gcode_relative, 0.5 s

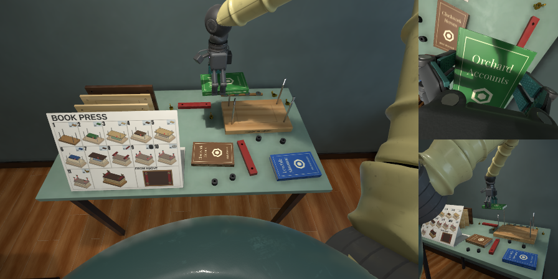R 758 -211 233, 0 0 -100, 99 -15 0, 112. Head -14 52. Camera 124 -20 723, 60 -15 -79, -25 -97 0

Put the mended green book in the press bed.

G91 G1 X0.1 Y-85.7 Z3.1 A-0.1 B0.1 C-1.4 S105.9
